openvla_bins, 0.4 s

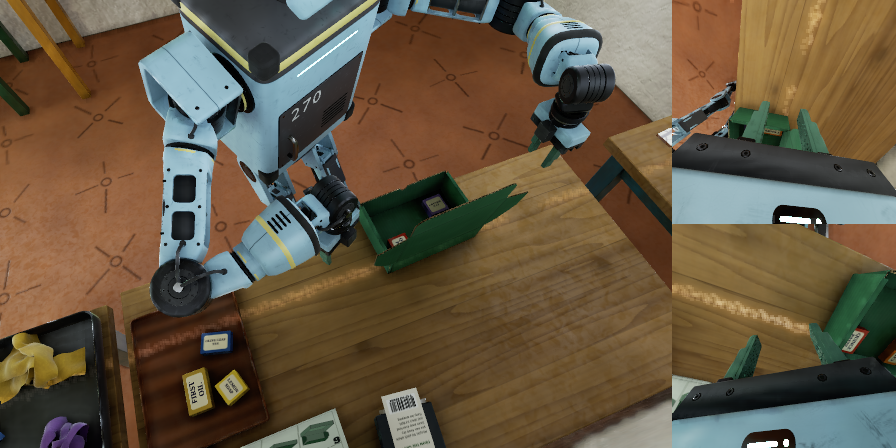R 3 54 962, 4 48 87, 61 -70 37, 68. L 473 -161 950, 3 48 88, 39 80 -45, 40. Base. Camera 999, -3 -48 -88

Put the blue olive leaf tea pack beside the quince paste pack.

68 189 104 127 106 87 158 128 128 128 128 128 128 92 128 128 128
